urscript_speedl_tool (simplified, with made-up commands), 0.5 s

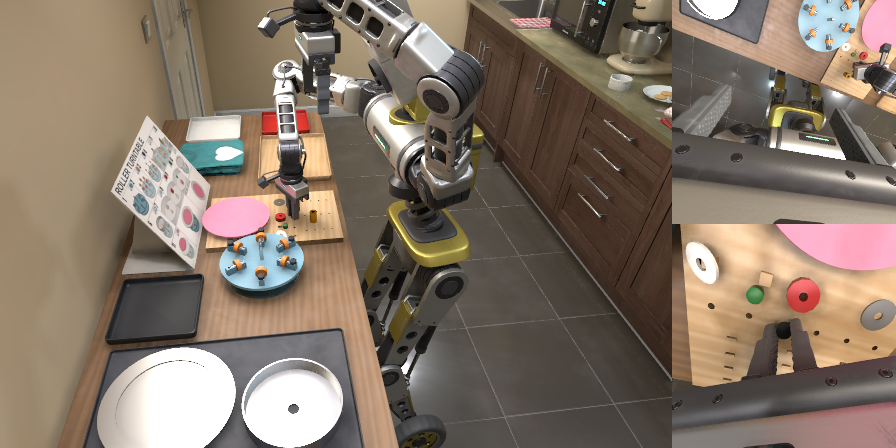R -126 881 1216, 0 100 0, -60 0 80, 15. L -38 373 895, 0 100 0, -27 0 96, 110. Base. Camera 921, 0 60 80, 100 0 0

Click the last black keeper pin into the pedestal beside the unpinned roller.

right: speedl(in_tool([0.019, -0.002, -0.126, 0.00, 0.00, 0.00]), a=5)
right: rq_move(254)
left: speedl(in_tool([0.000, 0.000, 0.000, 0.00, 0.00, 0.00]), a=5)
left: rq_move(0)
set_base([0.000, 0.000, 0.000])
